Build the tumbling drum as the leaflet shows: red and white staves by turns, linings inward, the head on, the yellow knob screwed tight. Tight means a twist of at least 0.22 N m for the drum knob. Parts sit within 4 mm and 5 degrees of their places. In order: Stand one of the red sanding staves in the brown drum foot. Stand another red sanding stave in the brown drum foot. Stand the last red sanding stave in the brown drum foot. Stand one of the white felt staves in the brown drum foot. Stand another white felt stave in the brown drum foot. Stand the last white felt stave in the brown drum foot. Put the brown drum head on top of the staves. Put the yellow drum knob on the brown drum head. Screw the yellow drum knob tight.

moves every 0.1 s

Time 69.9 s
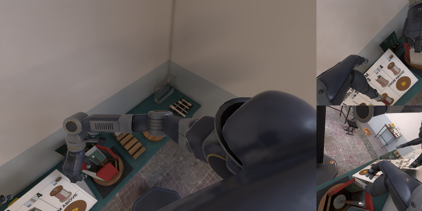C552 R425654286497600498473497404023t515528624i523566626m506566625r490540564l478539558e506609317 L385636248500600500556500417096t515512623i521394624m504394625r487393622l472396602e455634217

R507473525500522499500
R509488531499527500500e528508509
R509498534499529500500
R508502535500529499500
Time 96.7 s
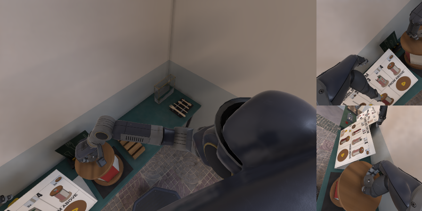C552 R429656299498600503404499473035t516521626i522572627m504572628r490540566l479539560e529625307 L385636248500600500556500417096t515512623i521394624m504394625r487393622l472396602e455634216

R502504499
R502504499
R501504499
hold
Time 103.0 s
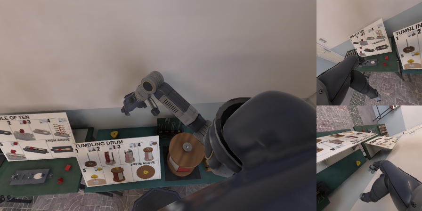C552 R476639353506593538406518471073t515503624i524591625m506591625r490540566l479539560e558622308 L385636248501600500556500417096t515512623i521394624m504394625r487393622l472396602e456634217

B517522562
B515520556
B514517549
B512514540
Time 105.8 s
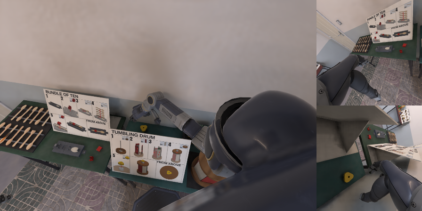C552 R477682368505593538406517471073t515503624i524591625m506591625r490540566l479539560e551626304 L385636248500600500556500417096t515512623i521394624m504394625r487393622l472396602e454634216

R501540499
R500539498
R500536499
R501528500
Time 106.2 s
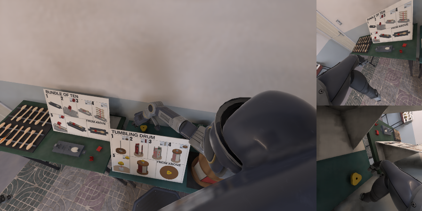C552 R477699368505593538406517471073t515503624i524591625m506591625r490540566l479539560e548626305 L385636248500600500556500417096t515512623i521394624m504394625r487393622l472396602e454634216

R501519500
R501509499
hold
hold
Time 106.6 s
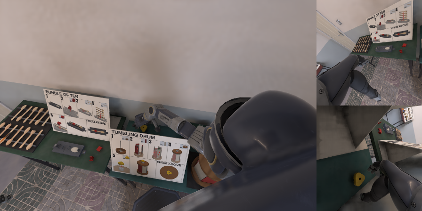C552 R478703368505592538406517471073t515503624i524591625m506591625r490540566l479539560e547626305 L385636248500600500556500417096t515512623i521394624m504394625r487393622l472396602e454634216

hold
R500506499
R500514499
R500520499
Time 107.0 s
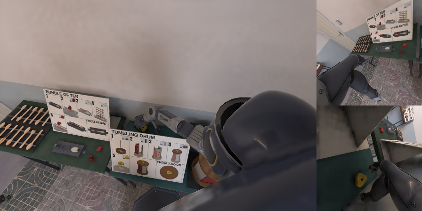C552 R477707368505592538406517471073t515503624i524591625m506591625r490540566l479539560e546626306 L385636248500600500556500417096t515512623i521394624m504394625r487393622l472396602e454634216

R500523499
R501520499
R501515499
R501508499
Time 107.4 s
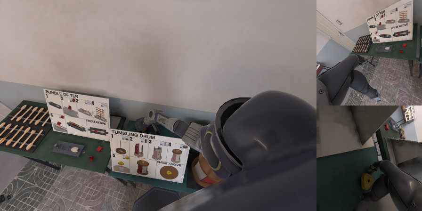C552 R477715368505592538406517471072t515503624i523590625m506591625r490540566l479539560e542625308 L385636248500600500556500417096t515512623i521394624m504394625r487393622l472396602e454634216

hold
R502502499500500499500
R501502499
hold
Rt501509500i498500500m498493500
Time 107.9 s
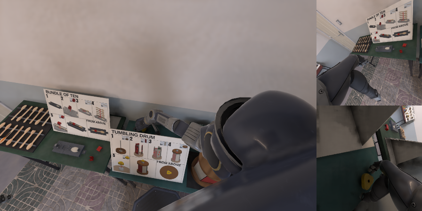C552 R477715368504593538406516470072t515503624i523590625m506591625r490540566l479539560e541625309 L385636248500600500556500417096t515512623i521394624m504394625r487393622l472396602e454634217

Rt503524500m498486501
Ri498486500m498487501
Ri500485501m499487501
Rt501508500i501485501m500487500
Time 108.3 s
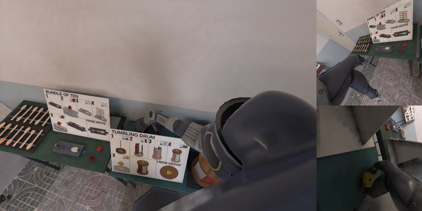C552 R477716368505593538406517470042t518523625i521581626m504579626r490540566l479539560e541625309 L385636248500600500556500417096t515512623i521394624m504394625r487393622l472396602e454634217

Rt500511500i501492500m500486499
Rt500517498i500492499m500484497
Rt500523495i500492499m500485496
Rt499523495i500491499m501485496
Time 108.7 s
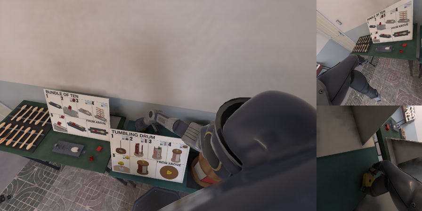C552 R477716368505592538406517471038t519522626i522575626m502574627r490540566l479539560e541625309 L385636248500600500556500417096t515512623i521394624m504394625r487393622l472396602e454634217

Rt498523495i500491499
Rt497523494i499490499
hold
hold
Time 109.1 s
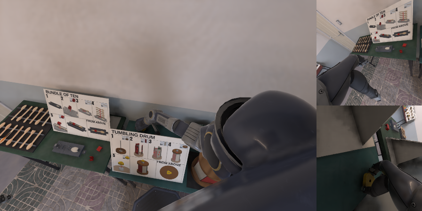C552 R477716368505592538406517471037t518522626i522574626m503574627r490540566l479539560e541625309 L385636248500600500556500417096t515512623i521394624m504394625r487393622l472396602e454634217

R501492499
R501482499
R501469499
R501458499e517502494
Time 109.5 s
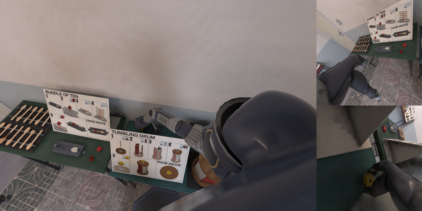C552 R477708368505592538406517470035t517523626i522573626m503574628r490540566l479539560e545626306 L385636248500600500556500417096t515512623i521394624m504394625r487393622l472396602e454634216

R500451499e515500496
R500449499e511499498
R500448499
R500448500
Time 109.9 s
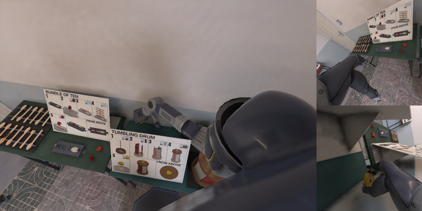C552 R477686368505592538406517470035t517523626i522573626m503574628r490540566l479539560e551626304 L385636248500600500556500417096t515512623i521394624m504394625r487393622l472396602e454634216

R500448500
R500448500
R500448500
R500448500
